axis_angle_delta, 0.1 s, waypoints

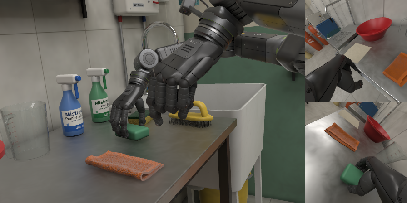R 528 -445 29, -1 0 -100, 84 54 -1, 54, tips 16 12 125, 21 82 125, 4 81 125, -13 81 121, -28 80 109. L 529 -50 164, 8 -25 -97, -95 -31 0, 21, tips 15 -22 124, 15 -72 125, 7 -44 75, -10 -41 66, -22 -39 59. Camera 686 442 301, -24 -95 -21, -96 27 -10

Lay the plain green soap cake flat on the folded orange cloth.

right position: 0.4 1.0 1.6; rotation: -0.13 -0.29 -0.95 0.8; gripper: 4.0; thumb: 0.1 2.8 -0.6; index: 0.0 -1.7 -0.2; middle: 0.0 -1.0 -0.2; ring: 0.0 -0.3 0.0; little: 0.0 -0.1 0.0
left position: 0.0 0.0 0.0; rotation: -0.75 0.56 0.35 0.2; gripper: 2.2; thumb: 0.0 -0.1 0.0; index: 0.0 0.0 0.0; middle: 0.0 0.0 0.0; ring: 0.0 0.0 -0.1; little: 0.1 0.0 0.0
